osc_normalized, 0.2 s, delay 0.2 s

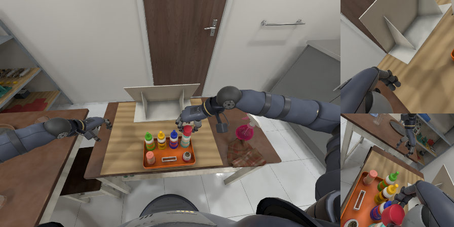R 409 -108 241, 1 1 -100, 28 96 1, 32, tips 15 22 124, 24 68 125, 6 69 125, -10 43 56, -22 41 51. L 480 301 151, 0 0 -100, -92 39 0, 59, tips 15 -10 125, 24 -84 125, 7 -84 126, -10 -40 66, -22 -39 60. Base. Camera 126 -7 702, 63 -6 -77, -9 -100 0

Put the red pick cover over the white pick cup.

[-0.058, -0.009, -0.149, -0.005, 0.001, 0.025, 0.64, 0.000, 0.000, 0.000, 0.000, 0.000, 0.000, 0.000, 0.000, 0.000, 0.000, 0.000, 0.000, 0.000, 0.000, 0.000, 0.000, 0.000, 0.000, 0.000, 0.000, 0.000, -0.24, 0.000, 0.000, 0.000, 0.000, 0.000, 0.000, 0.000, 0.000, 0.000, 0.000, 0.000, 0.000, 0.000, 0.000, 0.000, 0.000, 0.000, 0.000]
